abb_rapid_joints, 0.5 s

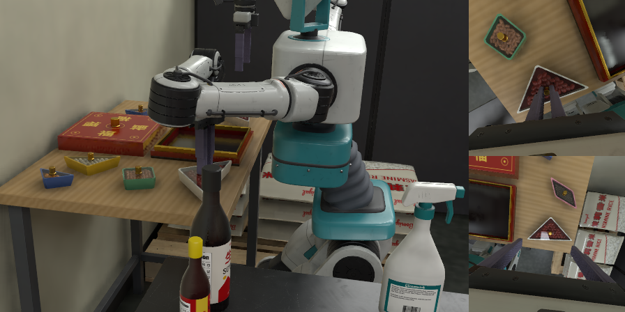R joints 18 111 7 117 121 -102 28, 297 -405 197, 0 0 -100, 0 -100 0, 128. L joints 98 46 -89 137 -80 91 -109, 290 150 48, -1 0 -100, -35 -94 0, 14. Torso joints 261. Base. Camera 3 1379 562, 16 -92 -36, -98 -18 3
T_ROB_R: MoveAbsJ [18.2,111.3,7.1,117.2,120.7,-102.5,28.4], vmax, fine, tool0;
T_ROB_R: g_MoveTo 128.0;
T_ROB_L: MoveAbsJ [98.3,45.9,-88.6,137.0,-80.3,90.8,-109.0], vmax, fine, tool0;
T_ROB_L: g_MoveTo 14.2;
Set_torso [261.5];
Set_base [0.0,0.0,0.0];

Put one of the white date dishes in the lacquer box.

T_ROB_R: MoveAbsJ [18.3,111.3,7.1,117.2,120.7,-102.5,28.4], vmax, fine, tool0;
T_ROB_L: MoveAbsJ [99.1,45.8,-87.6,136.7,-78.8,91.5,-109.1], vmax, fine, tool0;
T_ROB_L: g_MoveTo 0.0;
